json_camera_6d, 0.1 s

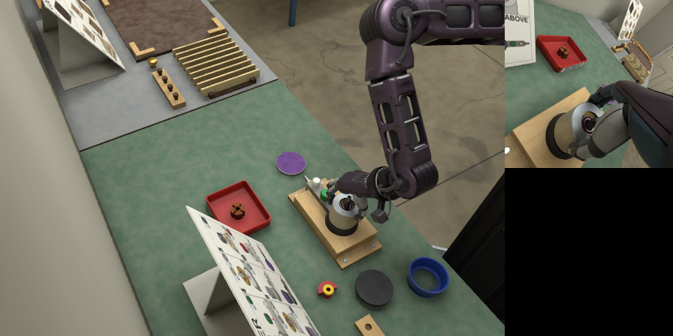R 198 85 913, 0 64 77, -73 -52 43, 55, tips 14 6 105, 20 73 105, 5 74 105, -8 34 50, -18 34 45. Base. Camera 861, 0 -63 -78
{"arm": {"position": [0.198, 0.085, 0.913], "rotation": [-0.680, 0.564, -0.468, -0.733, -0.524, 0.434], "gripper": 0.055, "thumb": [0.014, 0.006, 0.105], "index": [0.020, 0.073, 0.105], "middle": [0.005, 0.074, 0.105], "ring": [-0.008, 0.034, 0.050], "little": [-0.018, 0.034, 0.045]}, "base": [0.000, 0.000, 0.000]}

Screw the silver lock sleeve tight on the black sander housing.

{"arm": {"position": [0.199, 0.083, 0.913], "rotation": [-0.735, 0.524, -0.430, -0.678, -0.572, 0.462], "gripper": 0.040, "thumb": [0.013, 0.016, 0.104], "index": [0.020, 0.071, 0.105], "middle": [0.005, 0.067, 0.104], "ring": [-0.008, 0.034, 0.048], "little": [-0.018, 0.035, 0.044]}, "base": [0.000, 0.000, 0.000]}
